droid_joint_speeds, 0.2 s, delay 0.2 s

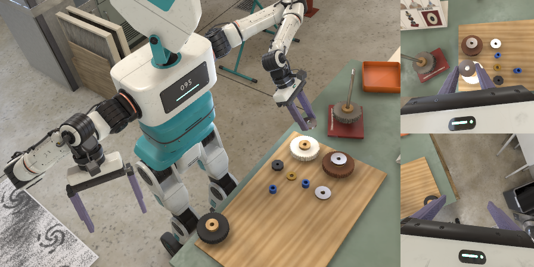R joints 146 81 -103 112 98 -115 54, 367 -443 339, 31 -14 -94, -42 -91 0, 128. L joints 118 63 -112 135 71 -80 84, 444 265 161, 49 10 -87, 20 -98 0, 50. Torso joints 383. Camera 982 -548 1166, -57 39 -72, 68 72 -15

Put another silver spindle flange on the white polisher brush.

[0.01, -0.02, 0.01, -0.03, 0.01, -0.02, -0.01, 0.00, -0.18, -0.10, -0.37, 0.01, -0.50, 0.26, 0.28, 0.66, -0.011]
